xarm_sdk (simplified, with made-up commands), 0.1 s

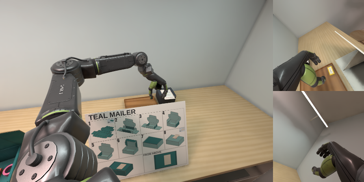R 398 -339 1238, 69 58 -43, 33 27 90, 44, tips 14 17 124, 21 77 125, 4 77 125, -12 77 122, -27 80 109. L 498 375 1058, -13 -12 -98, -88 47 6, 48, tips 16 -15 124, 24 -78 125, 6 -78 126, -10 -40 66, -21 -39 60. Base. Head 49 36. Camera 79 66 1457, 54 61 -58, 75 -66 0
right.set_servo_cartesian([398.0, -338.8, 1237.8, 115.3, -0.1, 129.8])
right.set_gripper_position(393)
right.move_thumb(14.5, 17.3, 124.2)
right.move_index(21.2, 76.6, 125.1)
right.move_middle(3.7, 76.9, 125.0)
right.move_ring(-12.5, 77.2, 121.9)
right.move_little(-27.0, 79.6, 109.4)
left.set_servo_cartesian([498.5, 375.4, 1057.7, 176.2, -9.5, -117.4])
left.set_gripper_position(424)
left.move_thumb(15.5, -15.2, 124.4)
left.move_index(23.5, -78.1, 125.3)
left.move_middle(6.0, -78.1, 125.5)
left.move_ring(-9.7, -40.3, 65.9)
left.move_little(-21.4, -39.0, 59.5)
base.move(0.0, 0.0, 0.0)
head.move(48.7, 35.5)

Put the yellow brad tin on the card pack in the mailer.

right.set_servo_cartesian([398.2, -338.7, 1237.8, 115.2, -0.1, 129.9])
right.set_gripper_position(397)
right.move_thumb(14.6, 17.8, 124.2)
right.move_index(21.1, 76.5, 125.1)
right.move_middle(3.8, 76.5, 124.9)
right.move_little(-27.1, 79.1, 109.4)
left.set_servo_cartesian([516.8, 368.8, 992.3, 178.9, -10.3, -122.2])
left.set_gripper_position(426)
left.move_thumb(15.4, -15.0, 124.4)
left.move_index(23.5, -78.0, 125.3)
left.move_middle(6.0, -78.0, 125.5)
left.move_ring(-9.8, -40.8, 65.5)
left.move_little(-21.3, -39.1, 59.4)
base.move(-0.1, 0.0, 0.0)
